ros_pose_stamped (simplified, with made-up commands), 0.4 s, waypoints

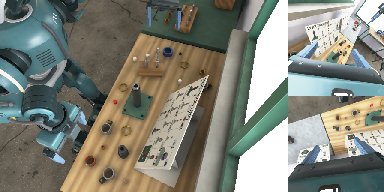R 402 -316 431, 0 0 -100, 0 100 0, 110. L 487 241 397, 31 -84 -44, -86 -44 24, 110. Base. Camera 682 -443 1032, -20 47 -86, 93 36 -2
right_pose: {position: {x: 0.4022, y: -0.3160, z: 0.4314}, orientation: {x: 0.000, y: 1.000, z: 0.000, w: 0.000}}
right_gripper: {position: 0.1100}
left_pose: {position: {x: 0.4869, y: 0.2407, z: 0.3969}, orientation: {x: 0.755, y: -0.388, z: 0.388, w: 0.359}}
left_gripper: {position: 0.1100}
base: {forward: 0.0000, left: 0.0000, turn_left: 0.000}

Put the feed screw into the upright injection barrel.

right_pose: {position: {x: 0.4022, y: -0.3160, z: 0.4313}, orientation: {x: 0.000, y: 1.000, z: 0.000, w: 0.000}}
left_pose: {position: {x: 0.4516, y: 0.3326, z: 0.3238}, orientation: {x: 0.794, y: -0.510, z: 0.271, w: 0.187}}
base: {forward: -0.0002, left: -0.0001, turn_left: 0.000}
